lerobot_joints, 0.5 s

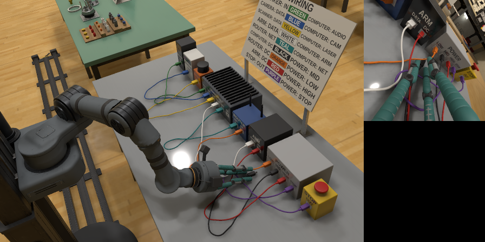R joints -26 88 69 93 -48 -67 126, 649 -289 24, 91 -6 -42, 41 -3 91, 25. Torso joints 712. Base. Camera 241 -908 963, 23 70 -67, 90 -42 -12
{"j1.pos": -26.3, "j2.pos": 88.4, "j3.pos": 69.3, "j4.pos": 93.3, "j5.pos": -48.3, "j6.pos": -67.2, "j7.pos": 126.3, "grip.pos": 19, "t1.pos": 712.3, "forward.pos": 0.0, "left.pos": 0.0, "turn_left.pos": 0.0}

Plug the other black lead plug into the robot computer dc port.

{"j1.pos": -26.0, "j2.pos": 87.4, "j3.pos": 69.7, "j4.pos": 92.6, "j5.pos": -47.9, "j6.pos": -66.4, "j7.pos": 126.5, "grip.pos": 11, "t1.pos": 712.3, "forward.pos": 0.0, "left.pos": -0.1, "turn_left.pos": 0.0}
